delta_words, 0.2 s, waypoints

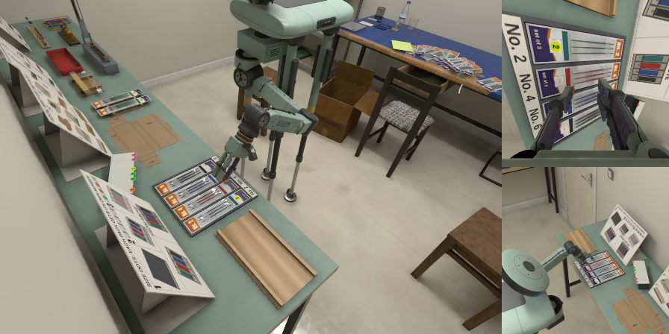R -57 771 745, -45 81 -37, -62 -59 -52, 42. Base. Camera 851, 4 70 72, 100 -6 0

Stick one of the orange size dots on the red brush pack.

R right 5 down 19 away 1 tipright 1 B500500500
